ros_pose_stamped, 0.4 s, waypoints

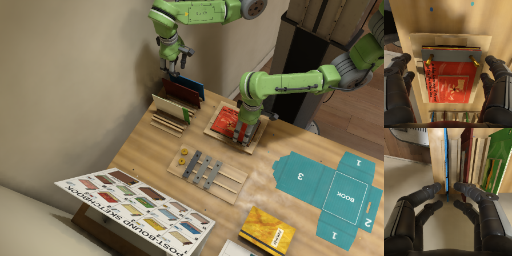R 355 -311 153, 0 0 -100, 98 21 0, 20, tips 19 -18 147, 18 17 146, -18 18 146, -18 -18 146. L 333 13 45, 0 0 -100, 98 22 0, 126, tips 18 72 146, 18 -72 147, -18 -72 146, -18 72 147. Base. Camera 779 252 1014, -28 -36 -89, -66 75 -9
right_pose: {position: {x: 0.3549, y: -0.3109, z: 0.1530}, orientation: {x: -0.627, y: -0.779, z: 0.002, w: 0.000}}
right_gripper: {position: 0.0195}
right_thumb: {thumb_x: 0.0186, thumb_y: -0.0181, thumb_z: 0.1468}
right_index: {index_x: 0.0184, index_y: 0.0174, index_z: 0.1463}
right_middle: {middle_x: -0.0184, middle_y: 0.0175, middle_z: 0.1464}
right_ring: {ring_x: -0.0184, ring_y: -0.0176, ring_z: 0.1465}
left_pose: {position: {x: 0.3328, y: 0.0127, z: 0.0449}, orientation: {x: 0.626, y: 0.780, z: 0.002, w: 0.002}}
left_gripper: {position: 0.1261}
left_thumb: {thumb_x: 0.0183, thumb_y: 0.0720, thumb_z: 0.1462}
left_index: {index_x: 0.0184, index_y: -0.0716, index_z: 0.1467}
left_middle: {middle_x: -0.0184, middle_y: -0.0720, middle_z: 0.1465}
left_ring: {ring_x: -0.0184, ring_y: 0.0721, ring_z: 0.1469}
base: {forward: 0.0000, left: 0.0000, turn_left: 0.000}

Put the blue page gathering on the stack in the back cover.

right_pose: {position: {x: 0.3552, y: -0.3112, z: 0.1524}, orientation: {x: -0.627, y: -0.779, z: 0.002, w: 0.000}}
right_gripper: {position: 0.0196}
right_thumb: {thumb_x: 0.0186, thumb_y: -0.0176, thumb_z: 0.1468}
right_index: {index_x: 0.0184, index_y: 0.0178, index_z: 0.1464}
right_middle: {middle_x: -0.0184, middle_y: 0.0176, middle_z: 0.1465}
right_ring: {ring_x: -0.0184, ring_y: -0.0173, ring_z: 0.1465}
left_pose: {position: {x: 0.3324, y: 0.0128, z: 0.0730}, orientation: {x: 0.626, y: 0.780, z: 0.002, w: 0.001}}
left_thumb: {thumb_x: 0.0183, thumb_y: 0.0727, thumb_z: 0.1463}
left_index: {index_x: 0.0184, index_y: -0.0726, index_z: 0.1467}
left_middle: {middle_x: -0.0184, middle_y: -0.0730, middle_z: 0.1464}
left_ring: {ring_x: -0.0184, ring_y: 0.0730, ring_z: 0.1467}
base: {forward: -0.0002, left: -0.0002, turn_left: 0.000}
